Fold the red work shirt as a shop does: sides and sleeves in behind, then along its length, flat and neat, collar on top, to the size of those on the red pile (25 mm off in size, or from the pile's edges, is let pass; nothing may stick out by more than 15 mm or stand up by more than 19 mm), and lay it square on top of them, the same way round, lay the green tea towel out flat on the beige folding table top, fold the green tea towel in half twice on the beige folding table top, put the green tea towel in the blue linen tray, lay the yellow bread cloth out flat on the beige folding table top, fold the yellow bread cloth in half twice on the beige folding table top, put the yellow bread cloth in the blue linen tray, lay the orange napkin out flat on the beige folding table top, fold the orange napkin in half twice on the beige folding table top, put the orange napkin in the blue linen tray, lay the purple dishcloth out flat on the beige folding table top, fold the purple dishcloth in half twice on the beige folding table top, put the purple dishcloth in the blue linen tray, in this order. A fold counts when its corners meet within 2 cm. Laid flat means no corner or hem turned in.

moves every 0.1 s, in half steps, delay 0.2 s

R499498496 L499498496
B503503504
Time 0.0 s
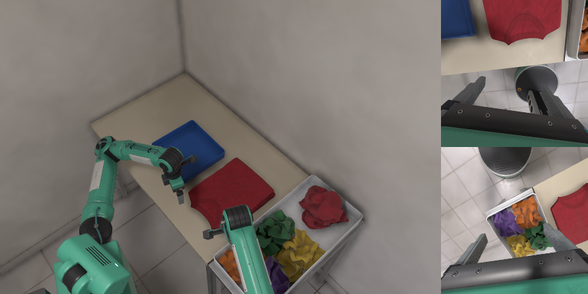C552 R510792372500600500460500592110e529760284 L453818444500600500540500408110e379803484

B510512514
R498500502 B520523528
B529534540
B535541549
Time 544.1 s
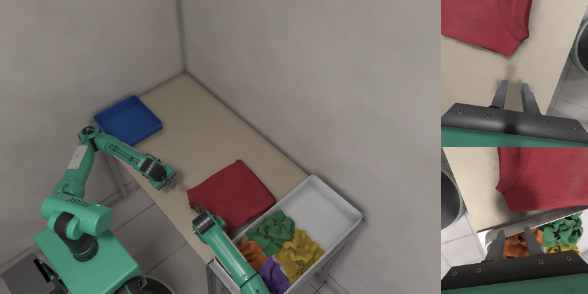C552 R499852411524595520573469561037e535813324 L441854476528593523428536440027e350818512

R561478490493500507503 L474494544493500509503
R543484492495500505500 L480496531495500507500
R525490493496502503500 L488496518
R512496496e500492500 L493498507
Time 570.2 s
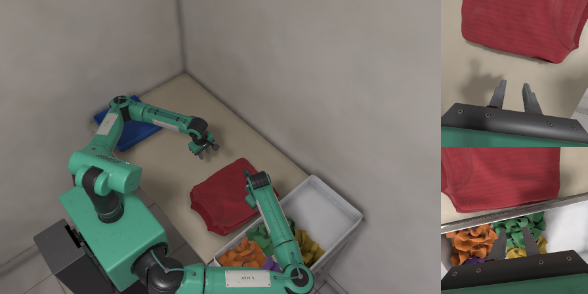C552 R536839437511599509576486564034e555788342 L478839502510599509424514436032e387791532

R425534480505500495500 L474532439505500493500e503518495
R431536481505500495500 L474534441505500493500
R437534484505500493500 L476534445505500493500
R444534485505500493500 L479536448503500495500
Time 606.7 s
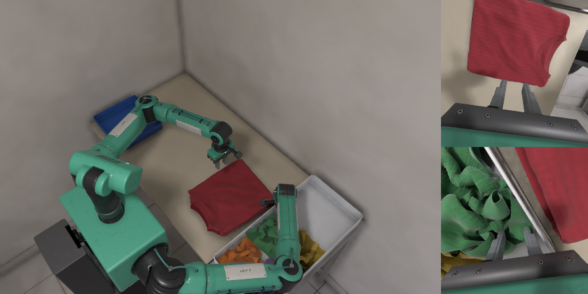C552 R565878445500600500470500595034e551804354 L498823479500600500424500436030e418782525

hold
hold
R498500498
R500506498
R500510500
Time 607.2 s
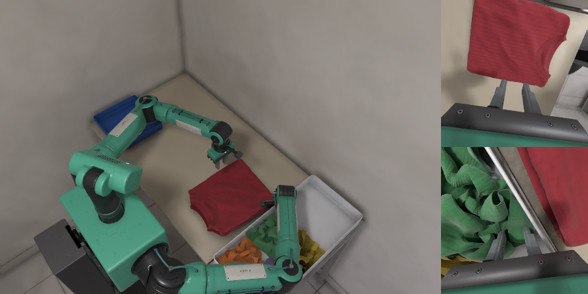C552 R565879445500600500469500595034e551805354 L498823479500600500424500436030e418782525

R498510500
R498508500
R498510498
R498498498
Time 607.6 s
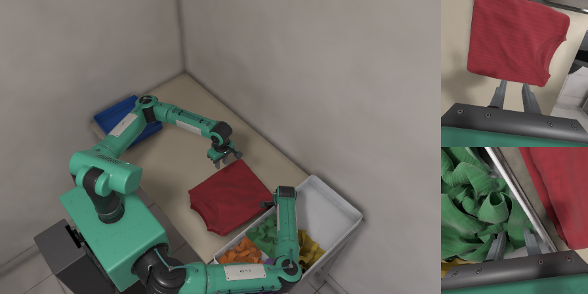C552 R565881445500600500469500595034e550806354 L498823479500600500424500436030e418782525

hold
hold
hold
hold
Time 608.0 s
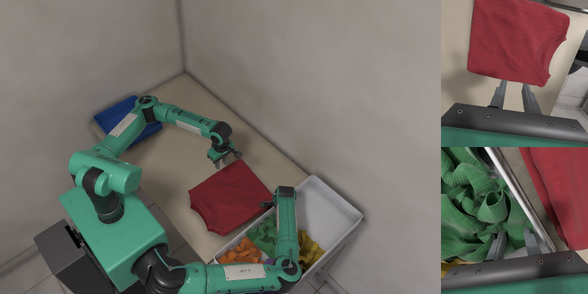C552 R565881445500600500469500595034e550806354 L498823479500600500424500435030e418782525

hold
R500498498500500500494
R499498496500500500490
R501500494
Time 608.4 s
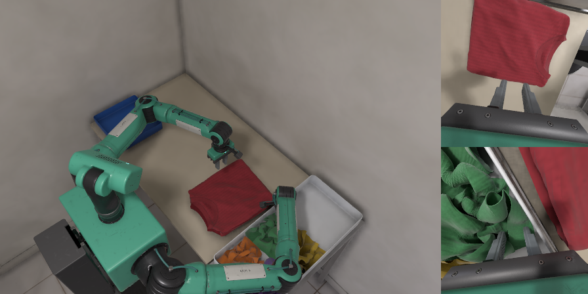C552 R565881445500600500469500595034e550806354 L498823479500600500424500436030e418782525

R501500492500500500493
R501500492
R499500492500500498494
R499500492
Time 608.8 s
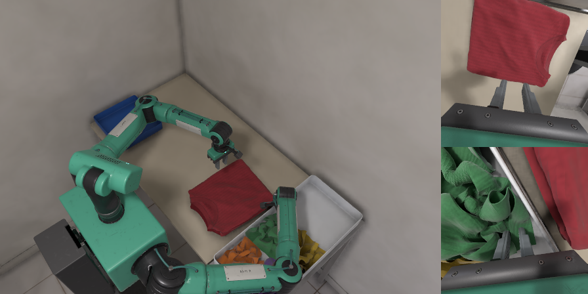C552 R566881444500600500469500595017e551806353 L498823479500600500424500436030e418782525

R501500492500500500496
R501500492
R501502492
R501502492
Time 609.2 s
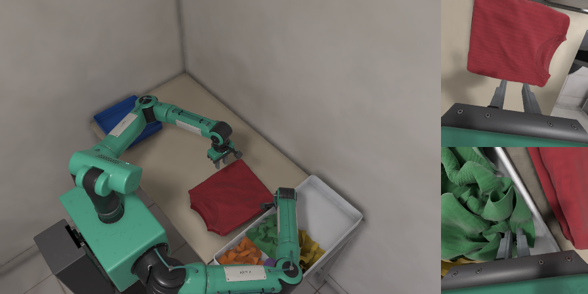C552 R566881442501600500469500595009e551806352 L498823479500600500424500435030e418782525

R501502492
hold
hold
hold
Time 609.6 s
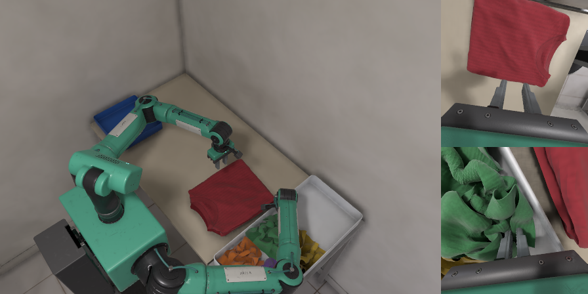C552 R566881441501600500469500595009e551805351 L498823479500600500424500435030e418782525

R498498498
R498492498
R498480498
R498470498500500500495
R500460498
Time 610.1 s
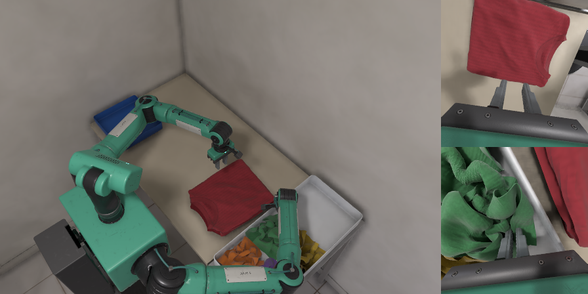C552 R566880441500600500469500595007e551805351 L498823479500600500424500436030e418782525

R500454498500500500493
R498452498
R498510498
hold
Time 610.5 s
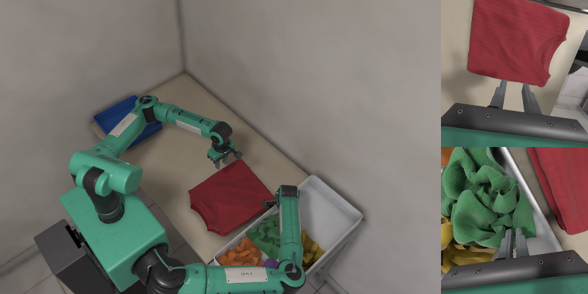C552 R567871441501600500469500595003e552801349 L498823479500600500424500436030e418782525

hold
hold
hold
R498494500500502500500
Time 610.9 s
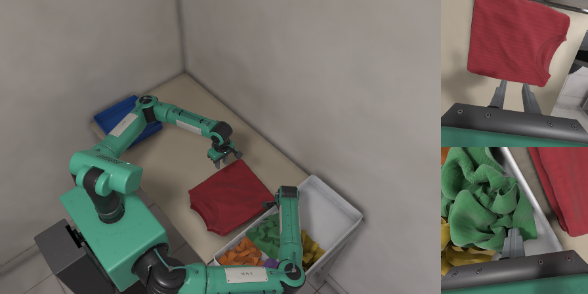C552 R567875441500600500469500595000e552803350 L498823479500600500424500435030e418782525

R498490500500508500514
R498484502500514500509
R498480502500520500507
R499476504500526500500
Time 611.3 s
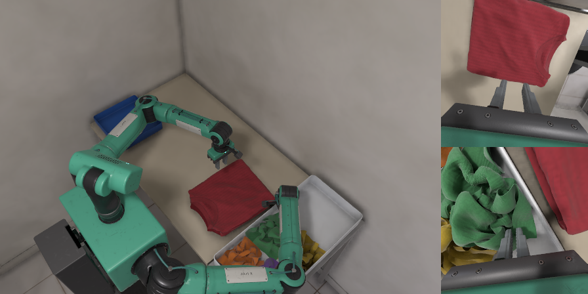C552 R567874441500600500473500596014e552802350 L498823479500600500424500436030e418782525

R499474504500530500506
R499478504500532500500
R498482502500534500505
R496490503500534500500
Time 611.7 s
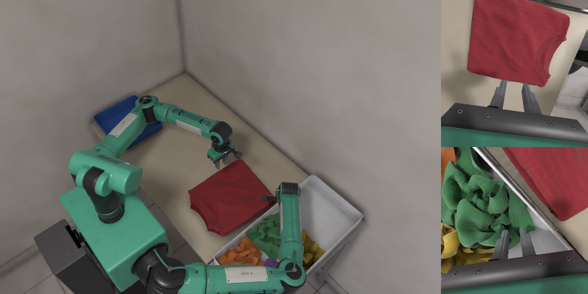C552 R567869442500600500492500600021e552801350 L498823479500600500424500436030e418782525

R496494503500532500505
R496500503500532500500
R498502502500532500505
R498504502500532500500
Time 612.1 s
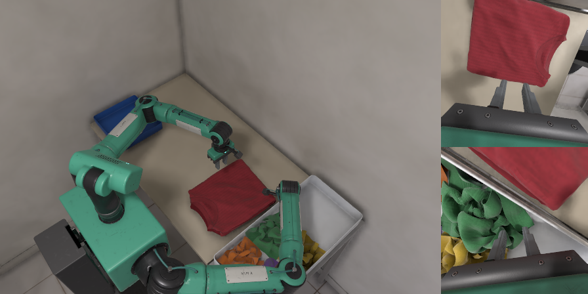C552 R567867443500600500516500599031e552801351 L498823479500600500424500436030e418782525

R496504503500532500505
R496504503500534500500
R496504503500532498504
R498502502500528498500
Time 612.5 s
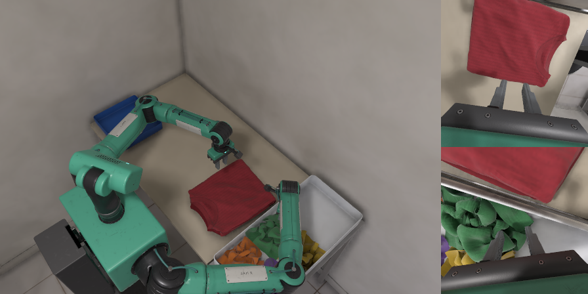C552 R566869443500600500539500592041e552802352 L498823479500600500424500436030e418782525

R496502503500522500500
R498500500500516500500
R498500500500510500500
hold
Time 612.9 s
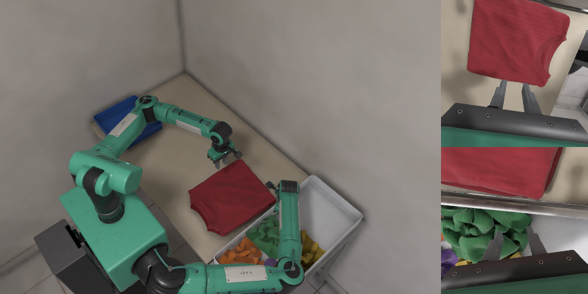C552 R566870444500600500556500583045e551803353 L498823479500600500424500436030e418782525

R498498498500502500500
hold
R498498498
hold
R498502500
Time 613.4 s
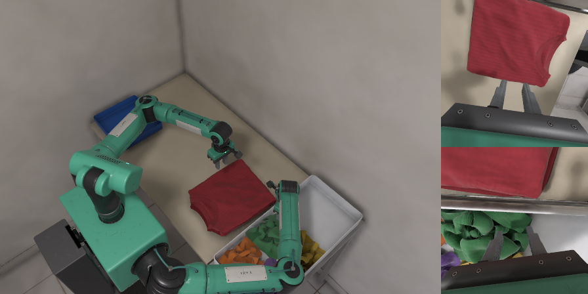C552 R566870444500600500559500581045e551803353 L498823479500600500424500436030e418782525

R498506500500500500495
R496514503
R496522503500500500494
R499526504
R501526504
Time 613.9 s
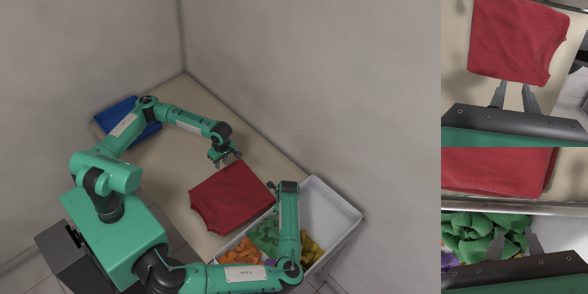C552 R566872444500600500559500581040e551804353 L498823479500600500424500436030e418782525

R498526502
R498524500
R498518498
R498510498
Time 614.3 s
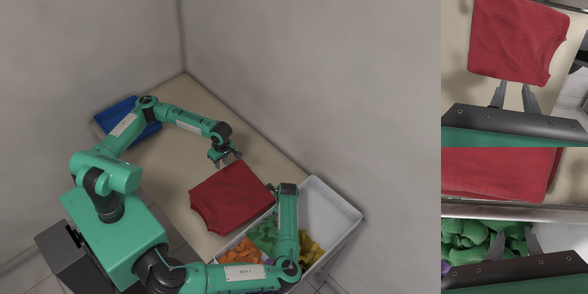C552 R566878445500600499559501581038e550807355 L498823479500600500424500436030e418782525

hold
hold
hold
R498500500
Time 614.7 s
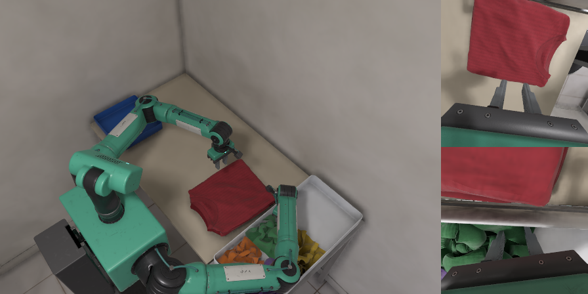C552 R566881445500600500559500581038e549808355 L498823479500600500424500436030e418782525

R498502500
R498504498
R500504498
R500506498
R498506498
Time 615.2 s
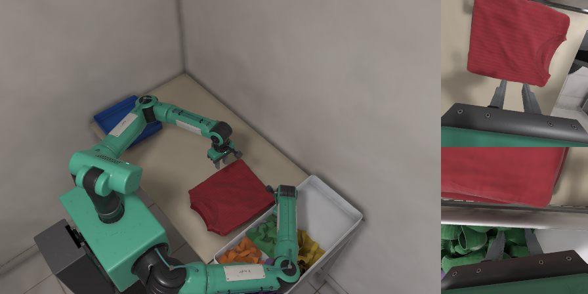C552 R566881445500600500559500581038e549808355 L498823479500600500424500436030e418782525

hold
hold
R498506498500500500495
R498504498
R500504498500500500497
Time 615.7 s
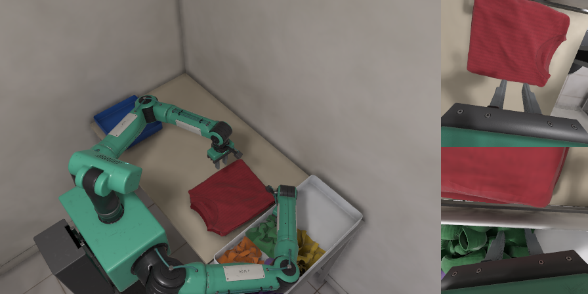C552 R566881445500600499559501581036e549809356 L498823479500600500424500436030e418782525

hold
R500504498500500498497
hold
hold
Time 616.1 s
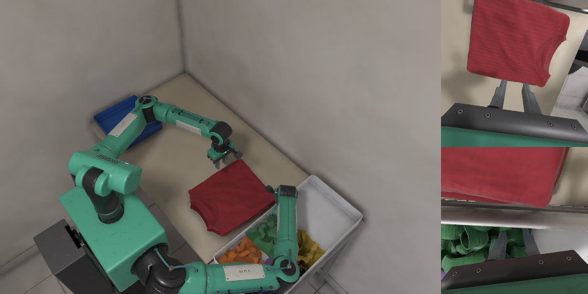C552 R566881445500600499559501581030e549809356 L498823479500600500424500436030e418782525

hold
R498506498
hold
R498504498502500500497
R498504498502500500490
hold
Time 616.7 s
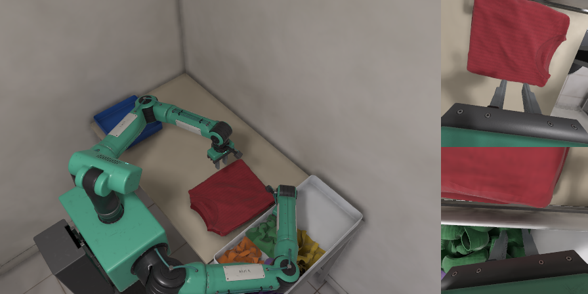C552 R566881445500600499559500581025e549808355 L498823479500600500424500436030e418782525

R500506498500500500509
hold
R498504498
R498504498500500500495
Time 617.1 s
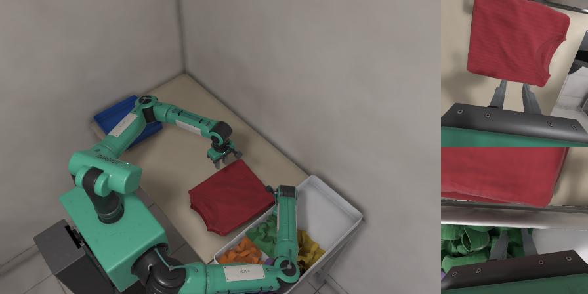C552 R566881445500600500559500581027e549809355 L498823479500600500424500436030e418782525

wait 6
R498506498
hold
hold
R498504498
hold
hold
hold
hold
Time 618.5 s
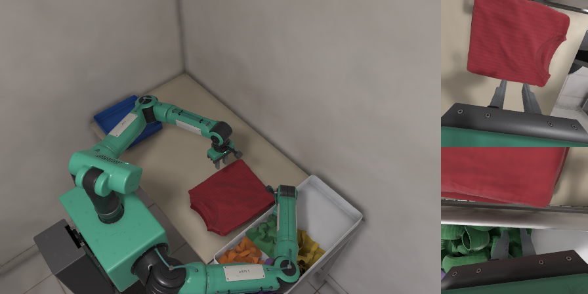C552 R566881445500600500559500581022e549809355 L498823479500600500424500436030e418782525

hold
R498506498
hold
R498504498
hold
hold
R498506498
hold
R498504498
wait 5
R498506498
hold
hold
R498504498
hold
hold
hold
R498506498
hold
R498504498
hold
hold
hold
hold
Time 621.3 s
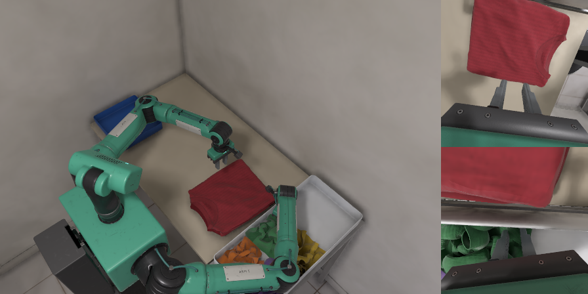C552 R566881445500600500559500581022e549809355 L498823479500600500424500436030e418782525

R498506498
hold
R498504498
hold
hold
R498506498
hold
R498504498500500500494
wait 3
R500506498500500500495
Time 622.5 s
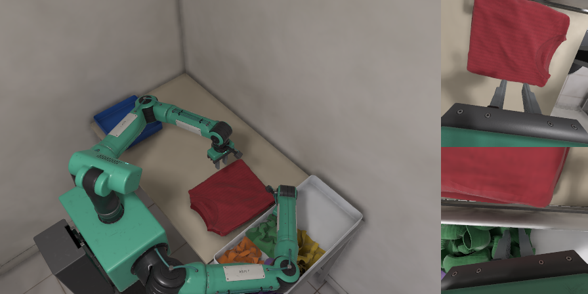C552 R566881445500600499559501581016e549809355 L498823479500600500424500436030e418782525

hold
R500504498500500500497
hold
R500504498500502498497
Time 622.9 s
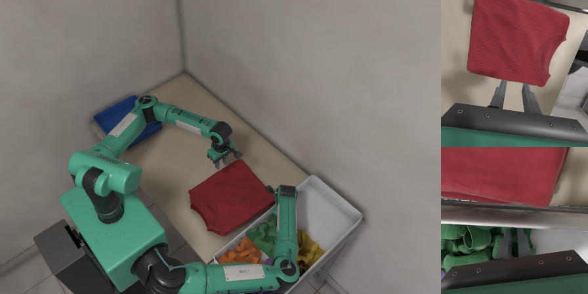C552 R566881445500600499558501581008e549809356 L498823479500600500424500436030e418782525

hold
R498506498502500500508
hold
R498504498500500500500
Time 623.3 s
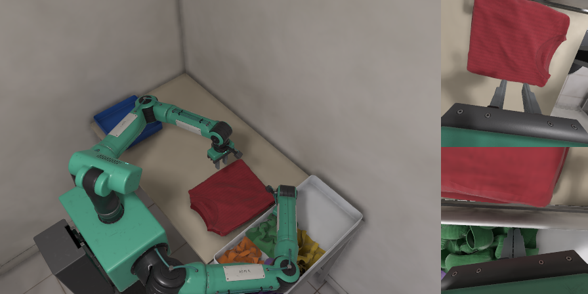C552 R566881445500600499559501581000e549808356 L498823479500600500424500435030e418782525

hold
hold
R498506498
hold
R498504498
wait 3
R498506498
hold
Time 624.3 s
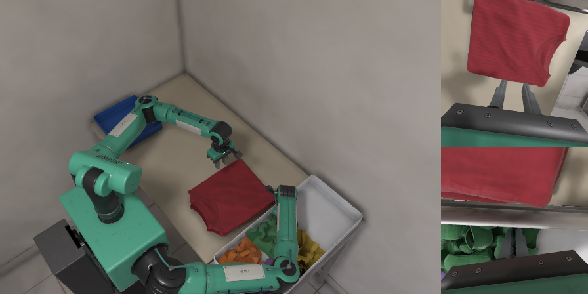C552 R566881445500600500559500581006e549809355 L498823479500600500424500436030e418782525

R498504498
hold
hold
hold
R498506498
hold
R498504498
hold
hold
hold
R498506498
hold
R498504498
hold
hold
hold
R498506498
hold
R498504498
hold
hold
hold
R498506498
hold
R498504498
hold
hold
hold
R498506498
hold
R498504498
hold
hold
hold
R498506498
R498506498500500500495
R498504498
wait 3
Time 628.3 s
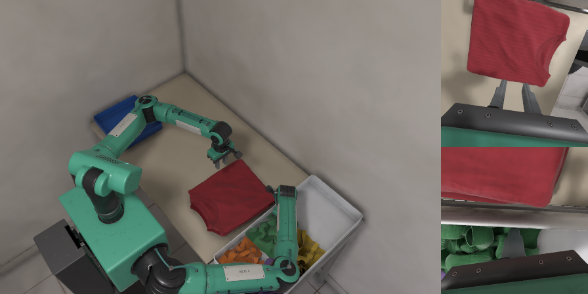C552 R566881445500600500559500581000e549809355 L498823479500600500424500436030e418782525

R498506498
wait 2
R498502498
R498496498
R498484498
R498470498
R500460498
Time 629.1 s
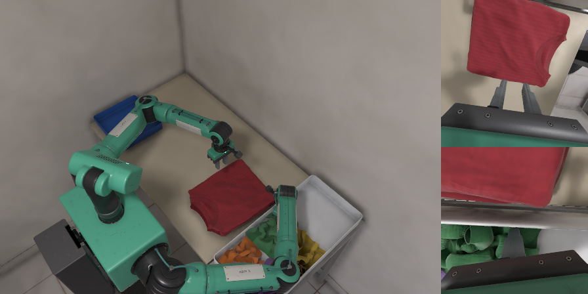C552 R566881445500600500559500581000e549808355 L498823479500600500424500435030e418782525

R498456498
R498454498
R496456501
R498460500
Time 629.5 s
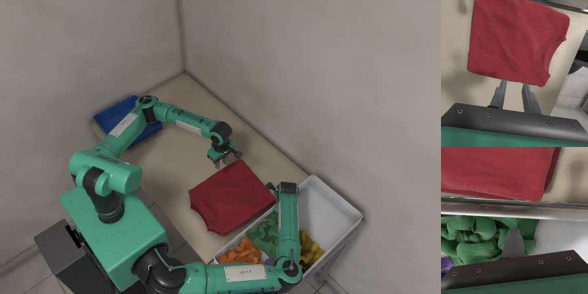C552 R566872445500600500559500581000e551804354 L498823479500600500424500436030e418782525

R498466498
R500474498
R498482498
hold
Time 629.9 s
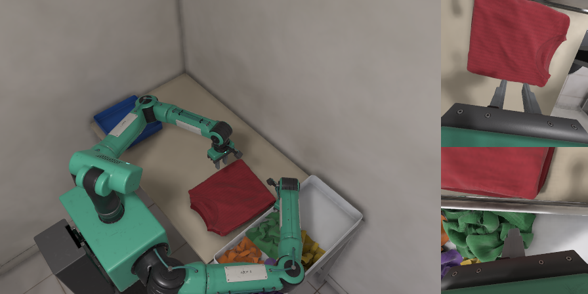C552 R566865445500600500559500581000e552801353 L498823479500600500424500435030e418782525

R498496500
hold
hold
R500502498500500500514
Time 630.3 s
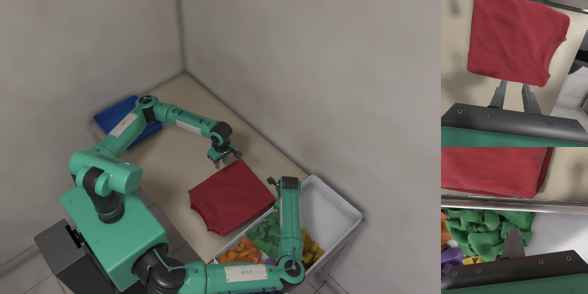C552 R566864445500600500559500581000e552801353 L498823479500600500424500436030e418782525

R502504500500498500515
R505510503
R507514505500496500516
R511518507500494500500
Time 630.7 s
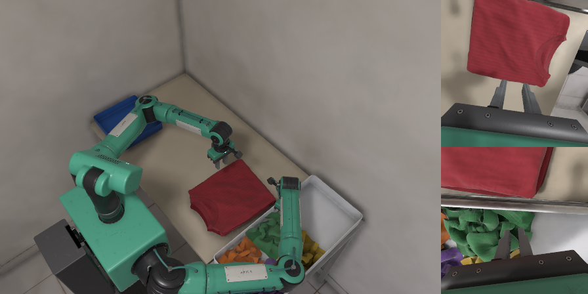C552 R567865445500600500558500581015e552801353 L498823479500600500424500436030e418782525

R513522506502494498516
R511524509502492498500
R511524507500492500505
R509522505
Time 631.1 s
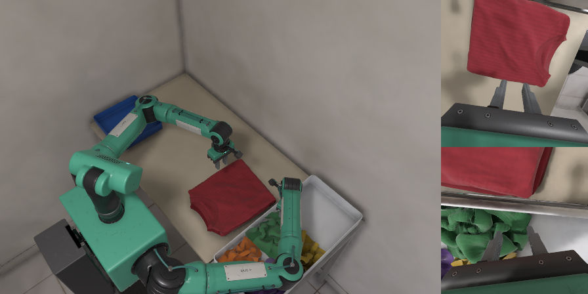C552 R570870447500600500555500583047e551803356 L498823479500600500424500436030e418782525

R506526503
R502528502
R500528500
R498524498
